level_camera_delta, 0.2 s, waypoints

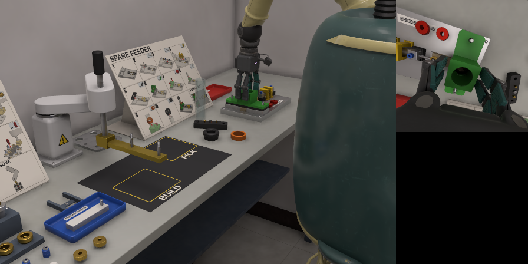R 182 515 1612, 0 100 0, -56 0 -83, 72. Base. Camera 1449, 0 38 92, 100 0 0

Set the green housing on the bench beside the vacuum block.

R500500500500500500472 B500500500
